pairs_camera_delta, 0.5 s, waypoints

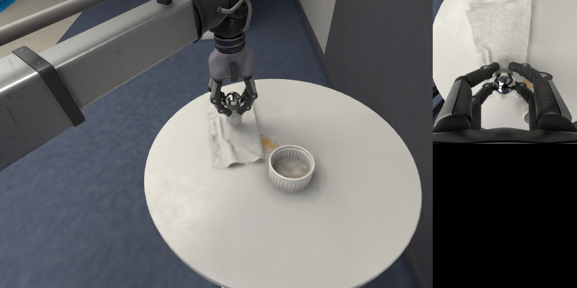R 42 -91 648, 10 67 74, 99 -11 -3, 14, tips 19 -16 146, 18 14 146, -18 12 146, -18 -15 146. Camera 492, -10 -67 -74

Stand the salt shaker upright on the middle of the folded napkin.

position x=+1 y=+7 z=+9 grip=-13 thumb thumb_x=-2 thumb_y=+12 thumb_z=-5 index index_x=+2 index_y=-19 index_z=-9 middle middle_x=+2 middle_y=-16 middle_z=-8 ring ring_x=+2 ring_y=+18 ring_z=-8
